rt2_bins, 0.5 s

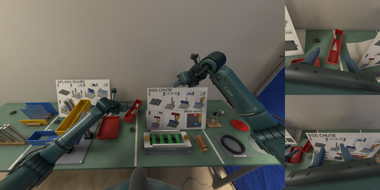R 575 -224 342, 62 16 -77, 24 -97 0, 48. L 595 109 169, 70 -24 -67, -32 -95 1, 80. Base. Camera 117 -3 606, 81 -2 -58, -3 -100 0

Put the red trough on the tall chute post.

0 128 128 128 128 128 128 144 168 93 95 128 128 115 70 128 128 128
